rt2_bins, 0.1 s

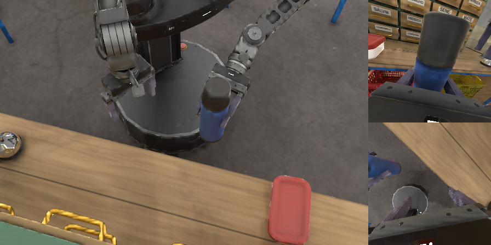R 454 -340 142, -1 0 -100, 19 -98 -1, 110. L 555 -158 63, 49 -82 -30, -86 -52 1, 72. Camera 984 -482 1024, -41 23 -88, 49 87 -1

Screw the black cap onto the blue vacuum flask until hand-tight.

0 128 128 128 128 128 128 1 135 122 146 129 126 130 104
